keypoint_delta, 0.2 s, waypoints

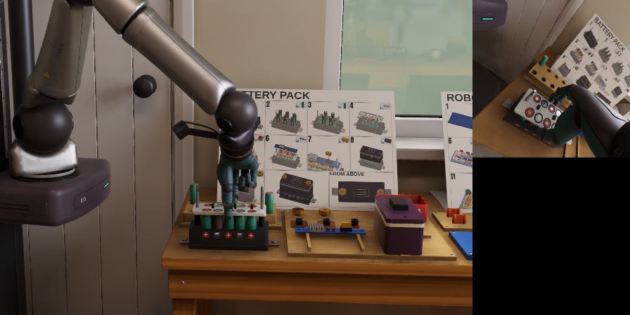R -9 405 1360, 0 100 0, 4 0 100, 53, tips 16 13 124, 24 82 125, 7 82 125, -10 40 60, -21 40 55. Base. Camera 475, 0 22 98, 100 -1 0

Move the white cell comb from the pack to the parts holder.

R500475499500499516499499486t502527495i499487498m500487497r500500498l500500499 B500500500
